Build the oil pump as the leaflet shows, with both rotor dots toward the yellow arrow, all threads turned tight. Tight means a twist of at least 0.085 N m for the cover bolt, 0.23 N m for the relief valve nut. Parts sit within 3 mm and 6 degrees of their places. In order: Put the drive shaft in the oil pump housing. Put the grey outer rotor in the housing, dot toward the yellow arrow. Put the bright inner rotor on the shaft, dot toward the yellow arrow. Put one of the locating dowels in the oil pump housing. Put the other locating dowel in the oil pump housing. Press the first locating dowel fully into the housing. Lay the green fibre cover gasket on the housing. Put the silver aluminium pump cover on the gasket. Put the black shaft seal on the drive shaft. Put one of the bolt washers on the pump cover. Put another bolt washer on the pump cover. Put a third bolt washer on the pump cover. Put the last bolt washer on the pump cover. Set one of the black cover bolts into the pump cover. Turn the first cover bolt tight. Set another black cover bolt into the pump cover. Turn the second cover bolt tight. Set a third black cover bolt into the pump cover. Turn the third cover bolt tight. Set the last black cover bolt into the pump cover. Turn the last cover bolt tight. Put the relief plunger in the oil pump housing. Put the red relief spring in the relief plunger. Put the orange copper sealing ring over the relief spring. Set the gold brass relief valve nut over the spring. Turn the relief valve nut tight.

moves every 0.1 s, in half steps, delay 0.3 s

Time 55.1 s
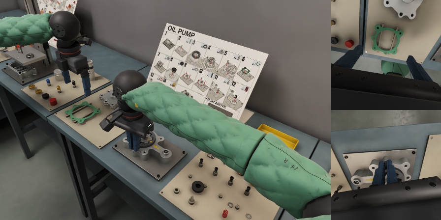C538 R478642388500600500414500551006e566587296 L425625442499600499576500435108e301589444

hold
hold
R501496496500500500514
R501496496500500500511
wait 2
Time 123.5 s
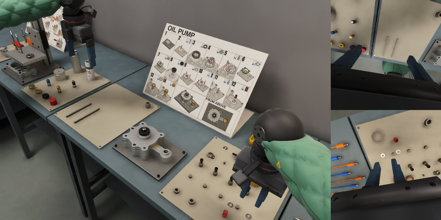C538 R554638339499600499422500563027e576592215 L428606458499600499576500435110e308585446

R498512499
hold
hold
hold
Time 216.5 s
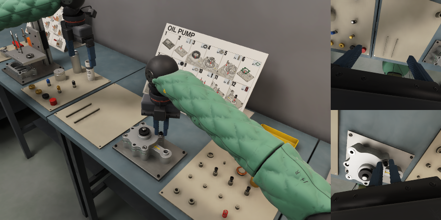C538 R500637400501600500600499501016e567597294 L428606458499600499576500435110e308585446

R501498498502434501500
R499498498500436500500
R499496498500436500500
R499498498500434500500
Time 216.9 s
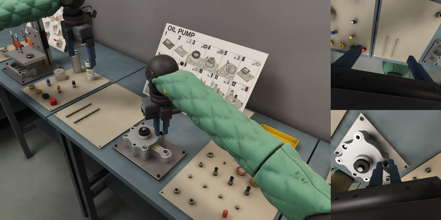C538 R500637401500600501589499546016e567597294 L428606458499600499576500435110e308585446

R501498496500434500500
R501498496500436500500
R501496498500450500500
R499498498500474500500
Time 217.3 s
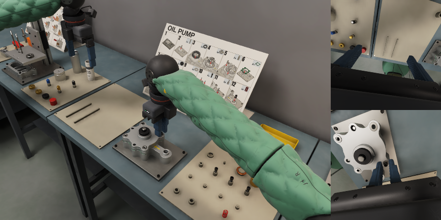C538 R499637401500600501558499581016e567598294 L428606458499600499576500435110e308585446

hold
hold
hold
R501496498
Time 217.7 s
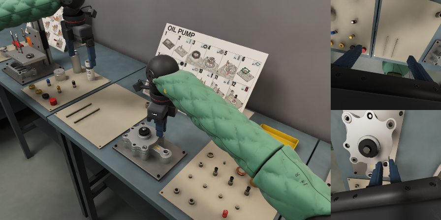C538 R499637401500600501533499594016e567598294 L428606458499600499576500435110e308585446

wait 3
R501498498500500500497
R501498498500500500497
hold
R499496496502500501497
hold
R501496498500500500497
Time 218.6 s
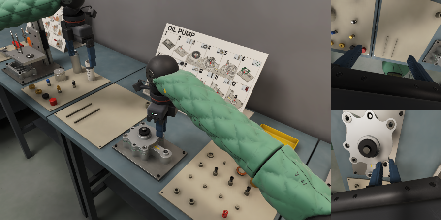C538 R499637401500600501533500594013e567598294 L428606458499600499576500435110e308585446

hold
hold
hold
hold
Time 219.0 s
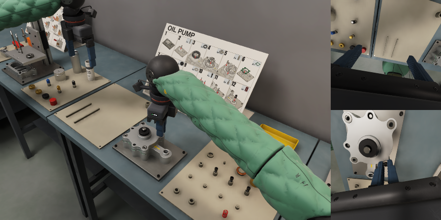C538 R499637401500600501533499594009e567598294 L428606458499600499576500435110e308585446

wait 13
R499498498500514500500
R499498498500538500500
R501498498500556500500
R501498498502550501500
R501498498502528501500
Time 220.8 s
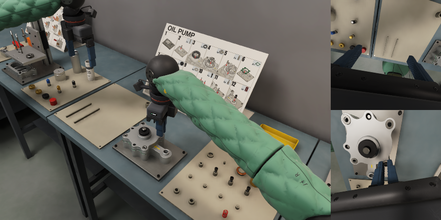C538 R499637401500600501544500590009e567598294 L428606458499600499576500435110e308585446

hold
hold
R499498498501500498507
hold
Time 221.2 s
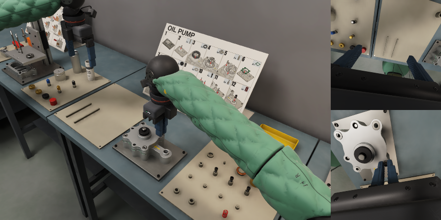C538 R499637401500600501564499577009e567598294 L428606458499600499576500435110e308585446

R499498498500500500500
hold
R501496496
hold
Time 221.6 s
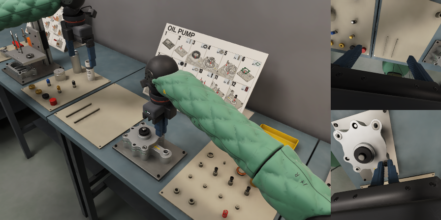C538 R499637401500600501564499577016e567598294 L428607458499600499576500435110e308585446

hold
hold
hold
hold
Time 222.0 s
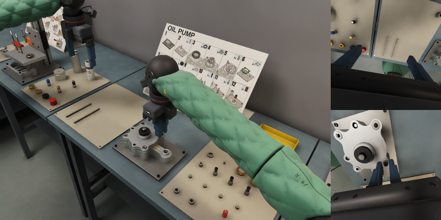C538 R499637400500600501564499577016e567598294 L428606458499600499576500435110e308585446

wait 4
R501498498500500500497
R501498498500500500497
hold
R499496498500500500497
hold
R499496498500500500497
hold
hold
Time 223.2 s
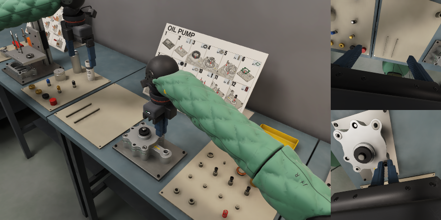C538 R499637401500600501564499577010e567598294 L428606458499600499576500435110e308585446

hold
hold
hold
hold
hold
R501498498
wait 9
R501498498502506501500
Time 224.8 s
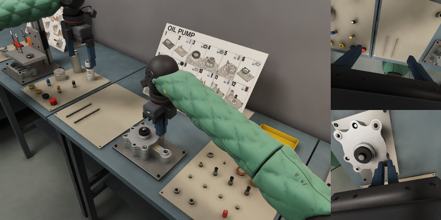C538 R499637401500600501564499577009e567598294 L428606458499600499576500435110e308585446

R501496498502518501500
R501496498500528500500
R501496498500532500500
R501496498500532500500
R499496496502534501500
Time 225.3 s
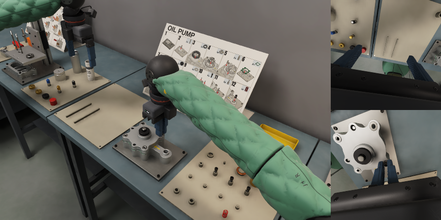C538 R500637401500600501572499570009e567598294 L428606458499600499576500435110e308585446

R499496496502534501500
R499496496500532500500
R501496498500532500500
R501496498500532500500
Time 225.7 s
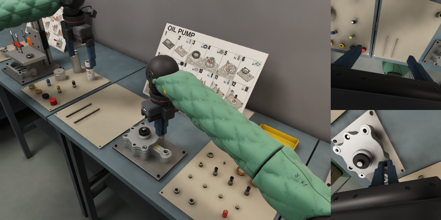C538 R500637400500600502586499551009e567599294 L428607458499600499576500435110e308585446

R501496498500532500500
R501496498500532500500
R499496498500532500500
R499496498500532500500
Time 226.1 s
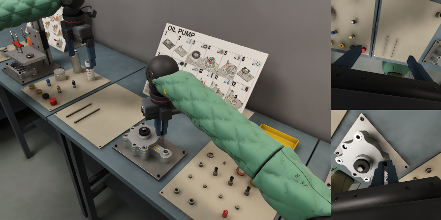C538 R500637400500600501595499530009e567599294 L428606458499600499576500435110e308585446

R499496498500534500500
R501496498500532500500
R501496498500532500500
R501496498502532501500
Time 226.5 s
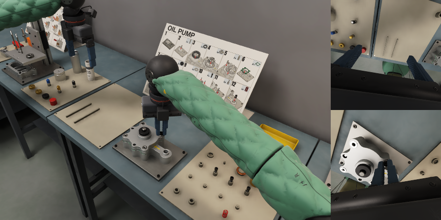C538 R500637400501600501600499507009e567599294 L428606458499600499576500435110e308585446

R501496498502526501500
hold
hold
R499496498500500500500
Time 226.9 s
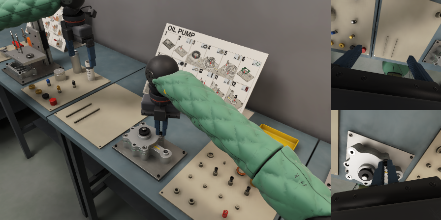C538 R500637400501600501599500485009e567599294 L428606458499600499576500435110e308585446

hold
R499496498500518500500
R501496498500548500500
R501496498500572500500
R501496498502580501500
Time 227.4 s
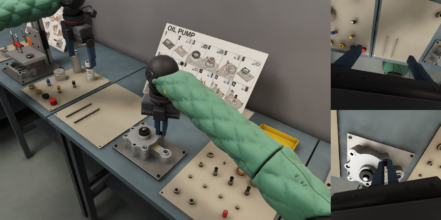C538 R500637400501600501598499480009e567599294 L428607458499600499576500435110e308585446

R501496498502582501500
R501496498502582501500
R501496498500580500500
R501496498500582500500
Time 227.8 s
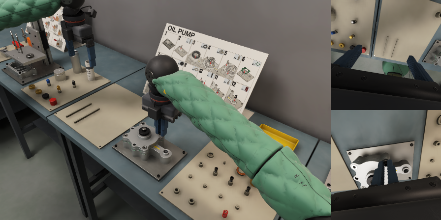C538 R500637399501600501573500432009e567599294 L428606458499600499576500435110e308585446

R499496498500580500500
R499496498502582501500
R499496496502582501500
R501496496501580502500
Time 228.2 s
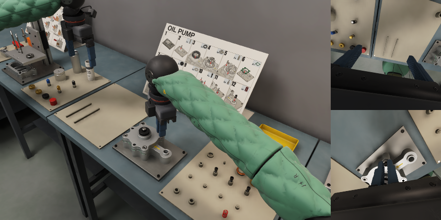C538 R500637399501600500525500403009e567600295 L428606458499600499576500435110e308585446

R501496496499564502500
R501496498500534500500
hold
hold
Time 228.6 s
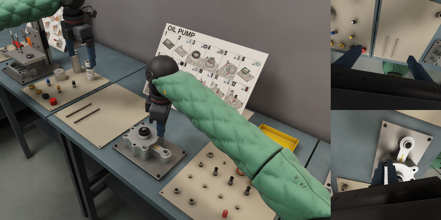C538 R499637399500600500471500404009e567600294 L428607458499600499576500435110e308585446

hold
R501498498500500500507
hold
hold
hold
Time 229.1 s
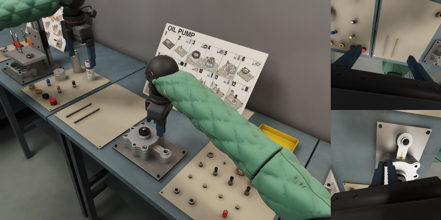C538 R499637399501600500466500406009e567600294 L428606458499600499576500435110e308585446

hold
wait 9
R499496496500486500500
R499496496500462500500
R501496498500442500500
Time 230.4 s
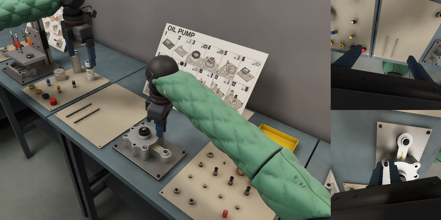C538 R499637399501600500466500406016e567600295 L428606458499600499576500435110e308585446

R501498498500434500500
R499498498500434500500
R499498498500436500500
R499496498500436500500
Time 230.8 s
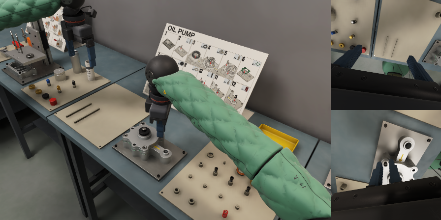C538 R500637399501600500495500400016e567600295 L428606458499600499576500435110e308585446

R501498496502436501500
R501498496502434499500
R501498496501434498500
R499496498500436500500
